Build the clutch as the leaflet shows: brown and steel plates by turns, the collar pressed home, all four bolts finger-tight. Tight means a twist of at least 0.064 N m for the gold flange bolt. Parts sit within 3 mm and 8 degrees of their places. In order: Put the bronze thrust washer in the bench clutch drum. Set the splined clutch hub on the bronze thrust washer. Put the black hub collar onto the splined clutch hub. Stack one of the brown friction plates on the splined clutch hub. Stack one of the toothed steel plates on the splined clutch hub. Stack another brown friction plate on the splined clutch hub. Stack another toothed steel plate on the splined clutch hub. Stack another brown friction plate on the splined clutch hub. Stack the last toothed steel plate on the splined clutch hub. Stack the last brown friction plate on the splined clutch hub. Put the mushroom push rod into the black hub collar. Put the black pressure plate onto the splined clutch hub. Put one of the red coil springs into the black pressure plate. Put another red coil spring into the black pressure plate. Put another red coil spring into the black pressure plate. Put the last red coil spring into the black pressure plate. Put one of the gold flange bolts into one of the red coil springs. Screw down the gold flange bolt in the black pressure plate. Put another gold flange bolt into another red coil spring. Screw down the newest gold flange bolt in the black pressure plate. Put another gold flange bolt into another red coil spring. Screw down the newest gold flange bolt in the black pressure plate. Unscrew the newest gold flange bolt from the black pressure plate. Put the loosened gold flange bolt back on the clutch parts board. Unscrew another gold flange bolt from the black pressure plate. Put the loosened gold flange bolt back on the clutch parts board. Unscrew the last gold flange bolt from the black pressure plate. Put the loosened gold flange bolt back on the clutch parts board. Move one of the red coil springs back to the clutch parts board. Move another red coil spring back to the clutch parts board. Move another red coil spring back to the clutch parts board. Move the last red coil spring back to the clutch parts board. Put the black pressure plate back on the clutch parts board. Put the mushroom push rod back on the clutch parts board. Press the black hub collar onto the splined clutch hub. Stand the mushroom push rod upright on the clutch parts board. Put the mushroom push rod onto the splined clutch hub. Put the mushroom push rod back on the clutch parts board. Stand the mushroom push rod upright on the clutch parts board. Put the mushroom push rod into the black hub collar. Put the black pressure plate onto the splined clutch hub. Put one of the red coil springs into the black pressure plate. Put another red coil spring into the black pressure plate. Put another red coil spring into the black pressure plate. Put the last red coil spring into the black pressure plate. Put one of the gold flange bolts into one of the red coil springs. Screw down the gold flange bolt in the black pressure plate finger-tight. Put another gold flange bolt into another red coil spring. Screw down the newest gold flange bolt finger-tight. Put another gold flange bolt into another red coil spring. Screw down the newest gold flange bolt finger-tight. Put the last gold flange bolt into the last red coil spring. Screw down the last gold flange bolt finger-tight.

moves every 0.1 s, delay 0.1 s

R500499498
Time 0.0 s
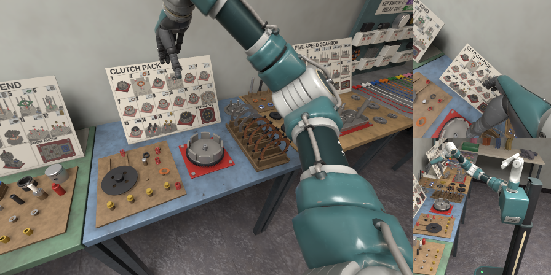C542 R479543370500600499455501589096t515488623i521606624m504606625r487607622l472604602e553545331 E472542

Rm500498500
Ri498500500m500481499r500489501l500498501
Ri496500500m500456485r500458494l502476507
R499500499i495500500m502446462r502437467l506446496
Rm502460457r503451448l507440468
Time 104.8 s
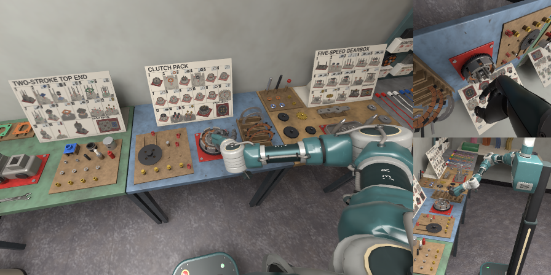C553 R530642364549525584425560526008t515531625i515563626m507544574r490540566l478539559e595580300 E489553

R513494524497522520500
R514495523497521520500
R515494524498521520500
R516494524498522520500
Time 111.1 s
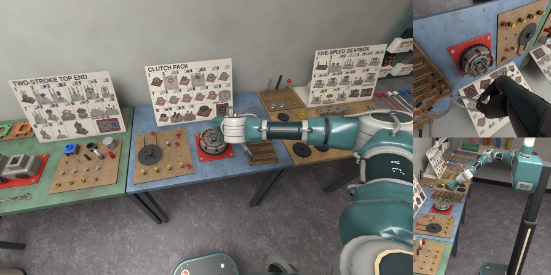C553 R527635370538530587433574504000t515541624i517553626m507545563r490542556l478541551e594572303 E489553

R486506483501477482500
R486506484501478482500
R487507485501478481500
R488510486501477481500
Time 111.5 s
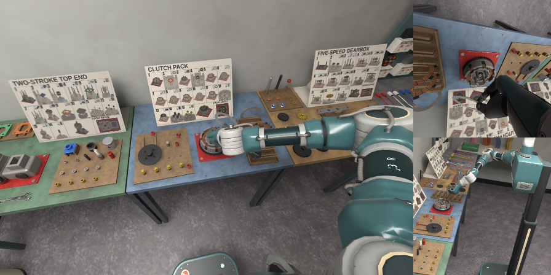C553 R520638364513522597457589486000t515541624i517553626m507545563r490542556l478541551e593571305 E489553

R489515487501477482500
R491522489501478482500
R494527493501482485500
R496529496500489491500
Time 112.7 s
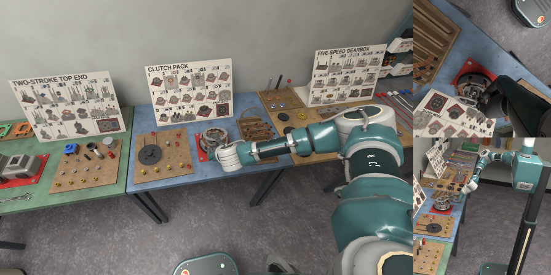C553 R515653359483523596491596475000t515541624i517553626m507545563r490542556l478541551e588573307 E489553

R500505502494496501500
R499505502495497501500
R499506500
R498506499499499500500e497500502
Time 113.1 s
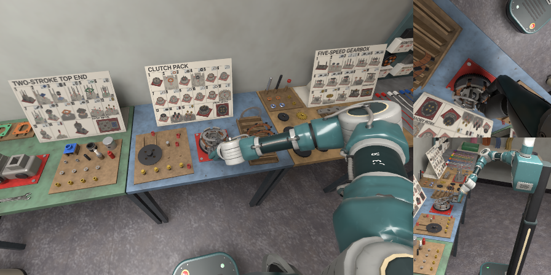C553 R515656360478529593491594468000t515541624i517553626m507545563r490542556l478541551e588571308 E489553

R499507499e496502502
R499505500e497503501
R499503499e499502500
hold
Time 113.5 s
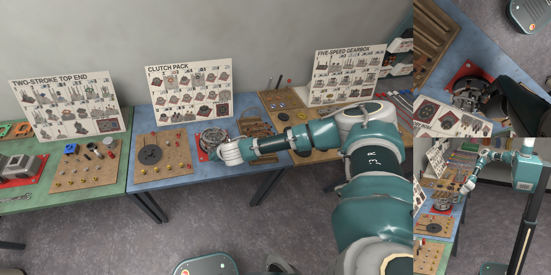C553 R515658361478529593491594468000t515541624i517553626m507545563r490542556l478541551e587572308 E489553

R500500498
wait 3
R499499499t501505498i501495498
R500498496t501500500i500499500
R503499476t500499500i500501500
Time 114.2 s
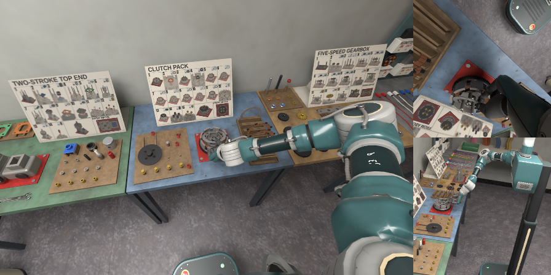C553 R515658360478530593491594468000t515540624i517553626m507545563r490542556l478541551e588572308 E489553

R506499458t500499500i500501500
R506490462t500498500i500503500m500500501r500500501
R503483479t500497500i499504500m500500502r500498503l501498502
R500487493t500497500m500499507r500498506l500498505
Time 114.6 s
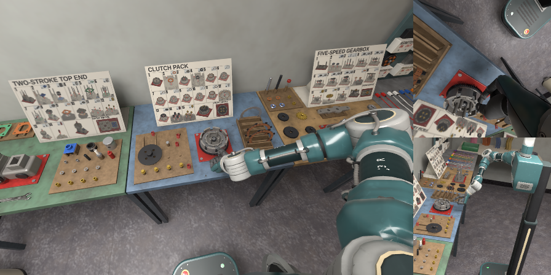C553 R517655347478529593491594468000t515538624i516556626m507545564r490541557l479541552e593572304 E489553

Rm500499504l500499504
Rm500499507l500500503
R499499499m500500505r500500502
R499497498500502501500t500497500i500502500m499500505r500500502l500500502
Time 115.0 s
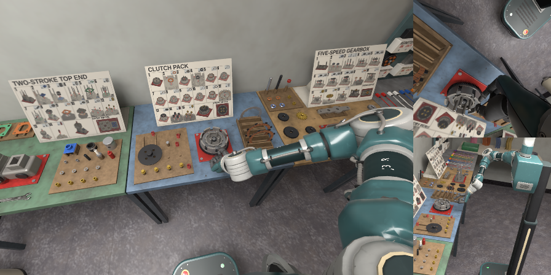C553 R517654346478530593491594468000t515536624i516558626m507543572r490540563l478539556e594572303 E489553

R499486499500510507500t500494500i499506500r500500502
R500475500500519514500m500500501r500500502l500500502
R502474501500523517500r500500502
R504479503501524517500l501500501
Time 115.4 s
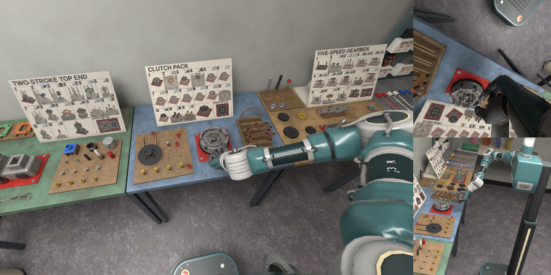C553 R518645347495527596468591473008t515531624i515563626m506544574r490540565l478539559e596573301 E489553

R507485505501524517500l501500501e505504494
R509488507500524517500
R510491508500524517500
R512494508501524517500
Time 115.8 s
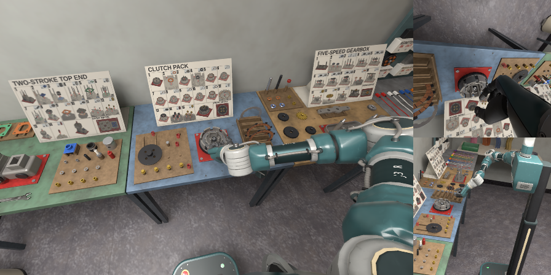C553 R523640350523529593439579490008t515530624i515563626m506544574r490540566l479539559e598575299 E489553

R513495509501523517500
R513495510501523517500
R513495510500524518500
R514496510500524518500
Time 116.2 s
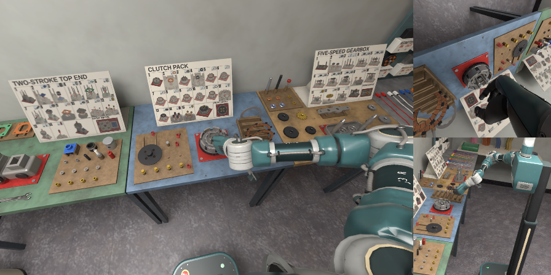C553 R530639354546538580422560516008t515530624i515563626m506544574r490540566l479539559e600577296 E489553

R514495510500523517500e504500496
R515495510500523516500e503499497
R514494511501524517500e503500497
R515495511501524517500
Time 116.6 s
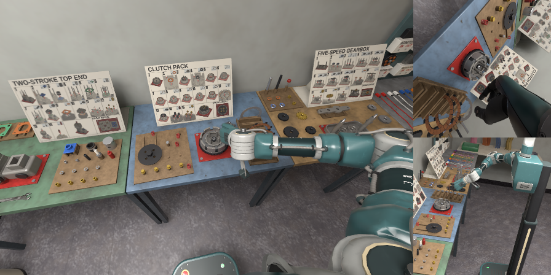C553 R537637358560551561420540545008t515530624i515563626m506544574r490540566l479539559e601577294 E489553

R515495510500524517500
R515495510500523517500
R516495511500523517500
R517495511500524517500
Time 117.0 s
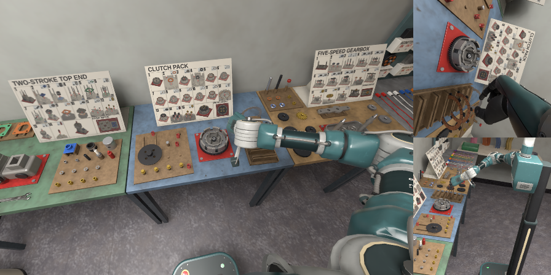C553 R545636363563567539433520572008t515530624i515563626m506544574r490540566l479539559e603578292 E489553

R516496510500524517500
R516496510501524517500
R516498509501524517500
R515501508500523517500e503498497
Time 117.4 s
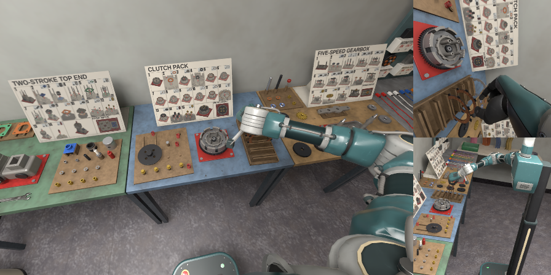C553 R551635366555581520457507590008t515530624i515563626m506544574r490540566l479539559e604578291 E489553

R514505507500523517500
R512508505500522515500
R507506501500514509500
hold
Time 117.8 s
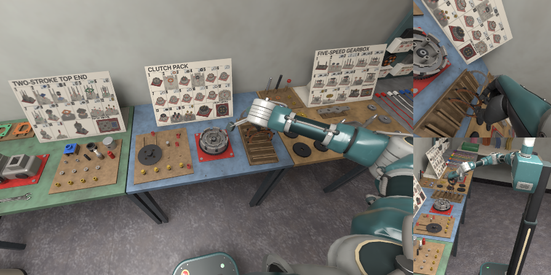C553 R556639368539592504487501599008t515530624i515563626m506544574r490540566l479539559e604579290 E489553

R499499499
hold
R500501500
R504511501500500500500
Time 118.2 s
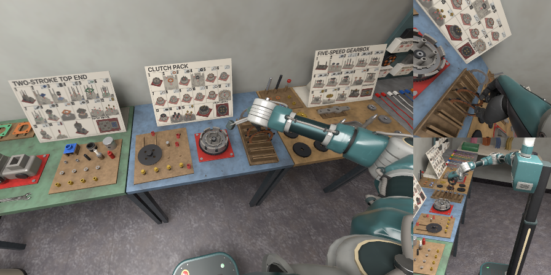C553 R556639368538592504489500599008t515530624i515563626m506544574r490540566l479539559e604579290 E489553

R508521501499500501500
R508521500
R506515500
R502508499
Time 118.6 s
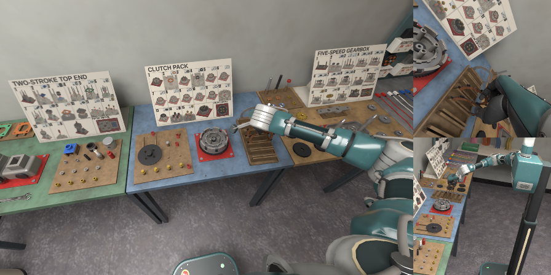C553 R560647369538593503489501599008t515530624i515563626m506544574r490540566l479539559e604581289 E489553

hold
hold
hold
Rt500505500i501494500
hold
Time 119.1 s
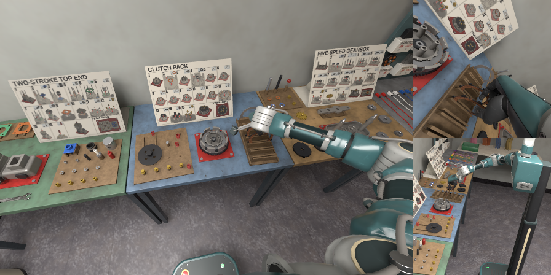C553 R560648369537593503489501599007t515531624i515562626m506544574r490540566l479539559e604582288 E489553

Ri501494500
Rt500504500i501494500
Rt500504500i501494500
Rt500504500i501494499
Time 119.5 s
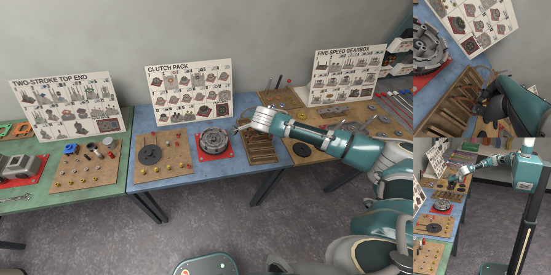C553 R560648369537593503489501599000t515537624i517554626m506544574r490540566l479539559e604582288 E489553

Rt500504500i500496499
Rt500502499i500496499
Rt501506498i501492498m500500498r500500498l500500499
Rt501508497i502489496m500500497r500500497l500500497
Ri502491497m500500497
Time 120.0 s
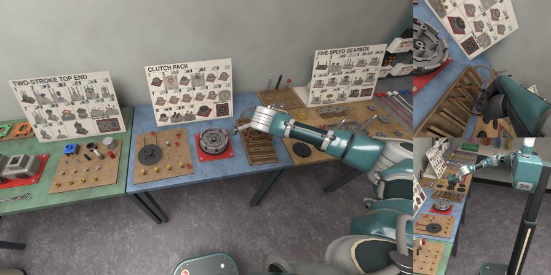C553 R560648369537593503489501599000t515538624i517551626m506544573r490540565l479539559e604582288 E489553

Rt500509497m500500497r500500497l501500497
Ri501491497m500500497r500500497
Rm500500497r500500497l501501498
Rm500500497r500500497l500500498
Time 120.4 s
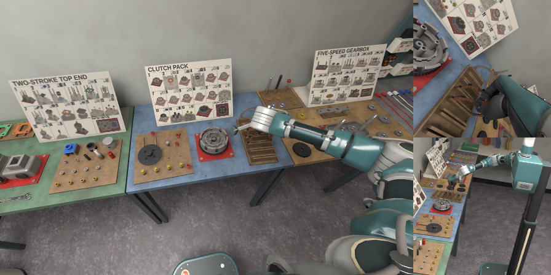C553 R560648369537593503489501599000t515538624i517551625m506544569r491540561l479540555e604582288 E489553

R499491499
R499478499t501509497m500500497r500501497l500500498
R498463498500499498500
R497453497500497496500m500500497l500501498e505481503
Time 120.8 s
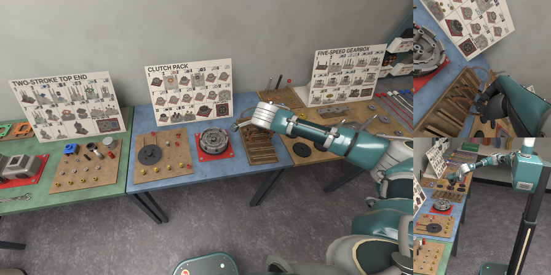C553 R560642369538593503489501599000t515538624i517551625m507544566r491540558l479540553e605580288 E489553

R492451496500492492500i501492497m500501498r499501499
R485459494500486485500
R480473493500481481500
R479486492500479479500i501494498r500502499l500501499
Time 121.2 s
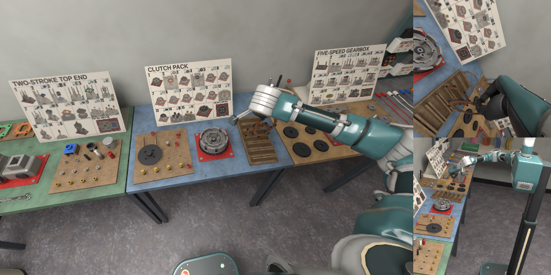C553 R555622368554583513470505595000t515537624i517549625m507545563r490541557l479541551e605573292 E489553

R480494491500478478500
R480499491500478478500
R480501491500479478500
R480502491500479478500
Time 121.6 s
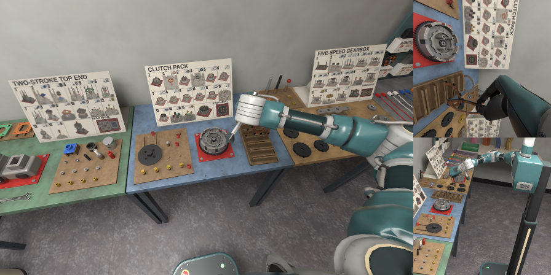C553 R547620365570563533444520581000t515537624i517549625m507545563r490543556l478542551e601574296 E489553

R481504491500479479500
R482505491501478479500e494499506
R482507491501478479500
R482508491500479478500
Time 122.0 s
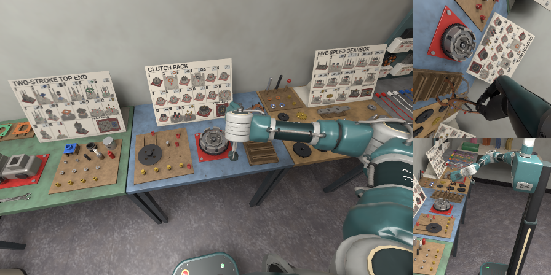C553 R540622363572540557431540560000t515537624i517549625m507545563r490543556l478542551e598575299 E489553

R483511491500479478500
R483513492500478479500
R483516491500478479500
R484518491500478479500
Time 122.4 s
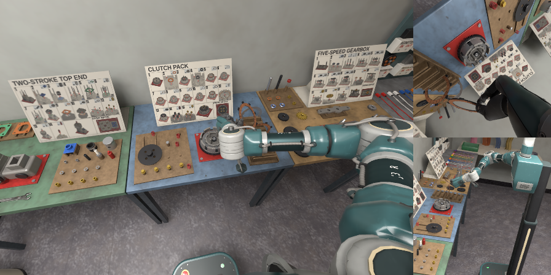C553 R532627361559518579432563537000t515537624i517549625m507545563r490543556l478542551e595577301 E489553

R484519492501478479500
R484520493501479479500e493500506
R484521492500479478500
R485520493500479478500t503511497i501495499
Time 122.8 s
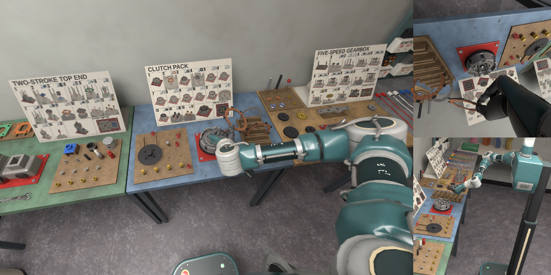C553 R525634359538504593444581519000t515537624i517549625m507545563r490543556l478542551e592577303 E489553

R486521493500478479500
R487522494500478479500
R489526494500479479500i501492497
R490531495501479479500
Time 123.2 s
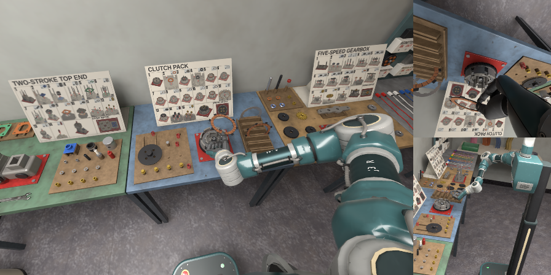C553 R518645357502497600473596503000t515539624i517552626m507545563r490543556l478542551e588578306 E489553

R493534497500483483500e489504506
R497533498500490490500e489508504
R498524499500495496500
R499511498
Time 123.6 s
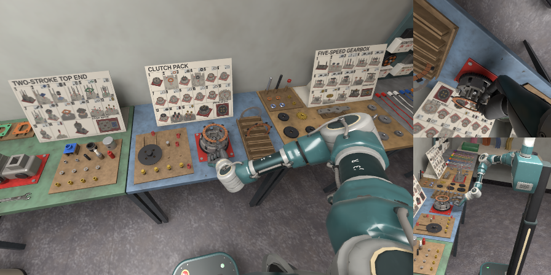C553 R515658356484498599489599500000t515539624i517552626m507545563r490543556l478542551e584582307 E489553

hold
hold
hold
R499500499500500499500
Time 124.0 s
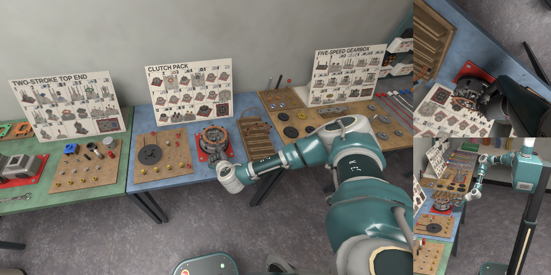C553 R515659356483498599489599500000t516539624i517552626m507545563r490543556l478542551e584582307 E489553

R500501499499498498500
R500503500498497498500
R500504500498497499500
R500504499498497499500
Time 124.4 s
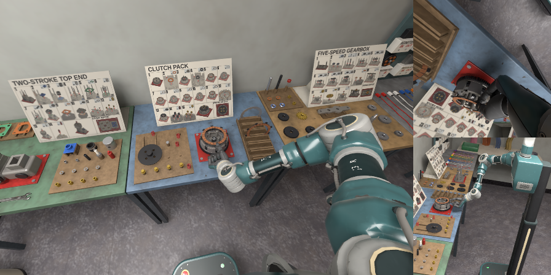C553 R516660356480501598491600497000t516539624i517552626m507545563r490543556l478542551e584581307 E489553

R500504499
R500504499
R499505499
R499505499
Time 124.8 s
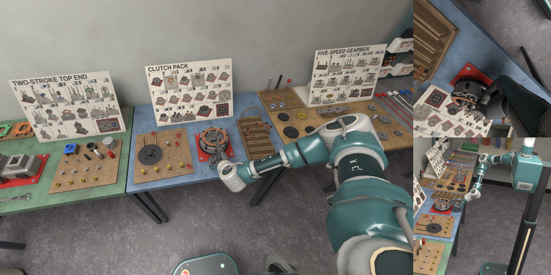C553 R516662356478502598492600496000t516539624i517551625m507545563r490543556l478542551e584581307 E489553

R500506499
R500505500t501510497
R500505500
R500504499
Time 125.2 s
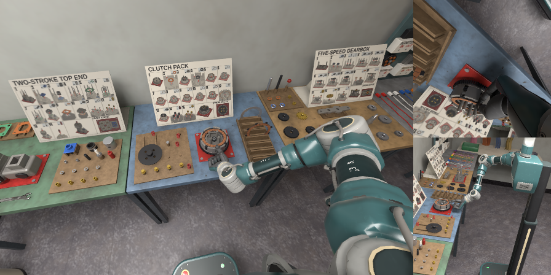C553 R516664356478502598492600496000t515539624i517551625m507545563r490543556l478542551e583583307 E489553

R500502499
hold
hold
Rt500505498i500497499
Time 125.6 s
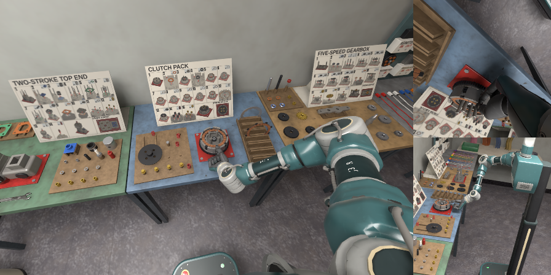C553 R516665356478502598492600496000t515538625i517551625m507545563r490543556l478542551e583583307 E489553

R501500498t499500500i500501500
R502499492t500499500
R503498485t500499500i500502500
R503494481t500498500i500501500
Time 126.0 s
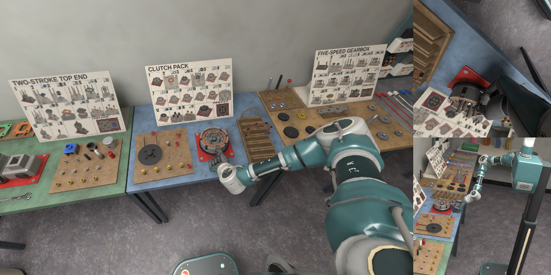C553 R516665353479503598492600496000t515537625i517553625m507545563r490543556l478542551e584583306 E489553

R502487481t500497500i499503500
R501478484t500499500i499504500m500500502r500498504l500499503
R501474487m500499507r500499503e510485499
R500482493i500503500m500499505r500498507l501498506
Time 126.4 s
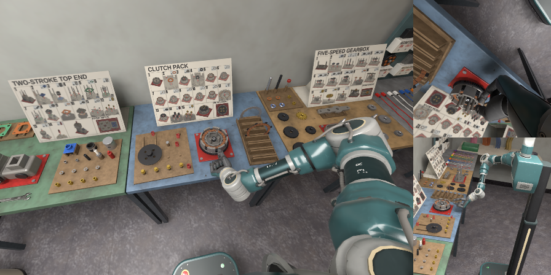C553 R517658347478503598492600496000t515535625i516556625m507545565r490542558l478541552e587582305 E489553

R499494497r500500504l501499503
Ri500501500m500499504r500500504
Rr500500502l500500502
R499497499500501501500t500498500i499503500r500500502
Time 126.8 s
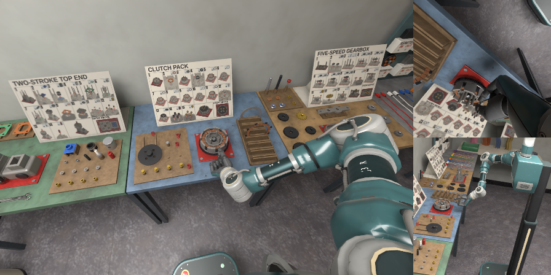C553 R517656346478502598492600496000t515535625i516558625m507543572r490541564l479539556e589579305 E489553

R498485500500509509500t500495500i499506500m500500502
R498474502499517517500m500501502r500499501l500500502
R500473505498521520500r500499501
R503477511498522521500i500501500r500499501
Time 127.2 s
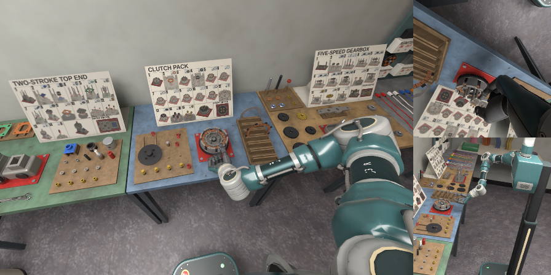C553 R518647348499502600471596498008t515531625i515563625m507544574r490540565l478539559e590579304 E489553

R506483517498522521500
R509489521499522521500
R511493524499522521500e502500499
R512495527498521521500
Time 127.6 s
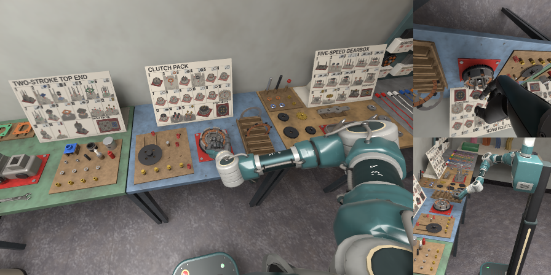C553 R523642357531509595444582511008t515531625i515563625m507544574r490540566l478539559e591580303 E489553

R512495528498521521500
R513495527499522521500
R513494528499522521500
R513495528498521521500
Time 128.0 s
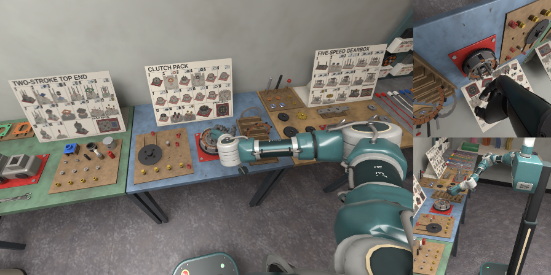C553 R530641369555524580428562531008t515531625i515563625m507544574r490540566l478539559e592580302 E489553

R514495528498521521500
R514494528498521521500
R514493529499521521500
R515494529499521521500e497496504
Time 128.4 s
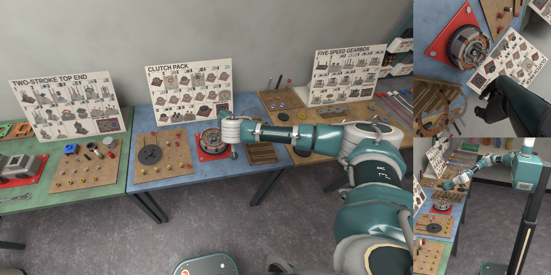C553 R537640381567546559425539554008t515531625i515563625m507544574r490540566l478539559e591581302 E489553

R515495528498521521500e495497505
R516493528498522521500
R516494528498522521500
R517494528499521521500
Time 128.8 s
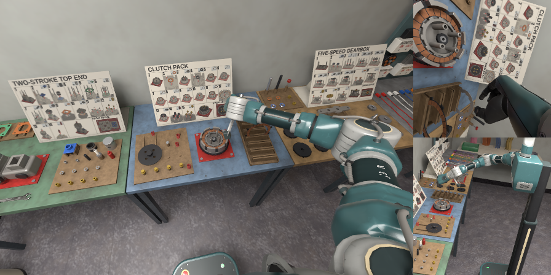C553 R545639392564568535438519576008t515531625i515563625m507544574r490540566l478539559e589580304 E489553

R517494528499521520500
R517495527499521520500
R516497525499521521500
R515501521499522521500
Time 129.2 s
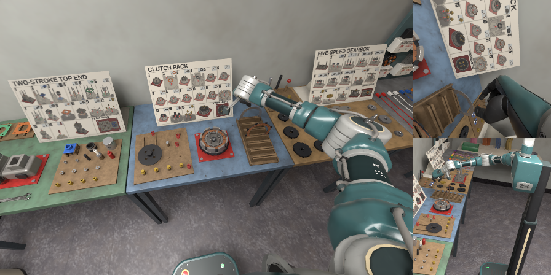C553 R551638402551584518459506591008t515531625i515563625m507544574r490540566l478539559e586581306 E489553

R513506515498522521500
R510510509499520519500
R506507503500512512500
R501502500500504504500
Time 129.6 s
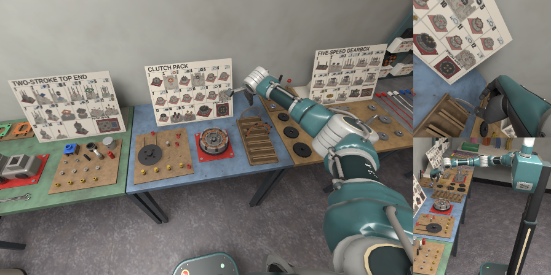C553 R555642408526596503488500599008t515531625i515563625m507544574r490540566l478539559e581583308 E489553

hold
hold
R503512498
R506524498501500500500e497506499
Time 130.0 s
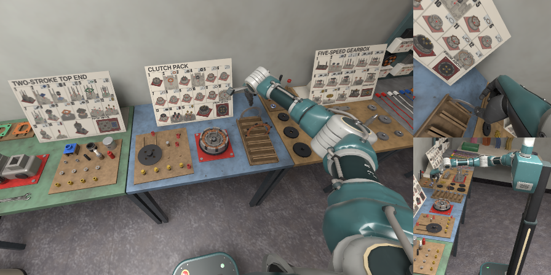C553 R556643408526597503489500599008t515531625i515563625m507544574r490540566l478539559e581584308 E489553

R506524499
R504515500
R501508499500500500500
R500502498
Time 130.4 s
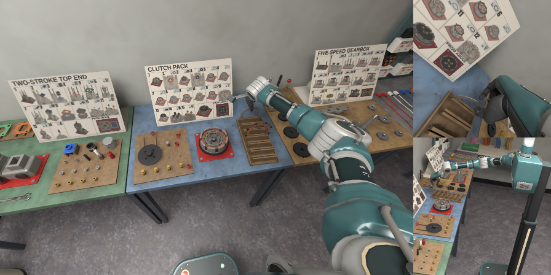C553 R558652408526597503489500599008t515531625i515563625m507544574r490540566l478539559e579586307 E489553

hold
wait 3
Rt500506500i500496500
hold
Rt500506500i500495500
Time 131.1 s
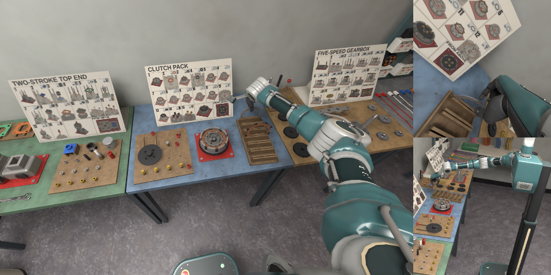C553 R558652408526597503489500599004t515533625i515561625m507544574r490540566l478539559e580586307 E489553

Rt500506500i501495500
Rt500505500i501495500
Rt500506500i501495500
Ri500495500
